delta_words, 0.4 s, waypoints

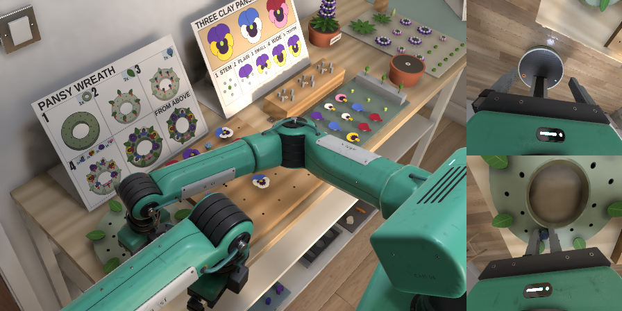R -150 977 624, -1 100 0, 65 0 76, 19. L 8 787 419, 1 100 -1, 53 0 85, 110. Base. Camera 1019, 3 72 69, 100 -4 0

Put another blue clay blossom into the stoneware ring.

R up 6 ccw 1 open 10 L right 0 tipaway 0 B500500500
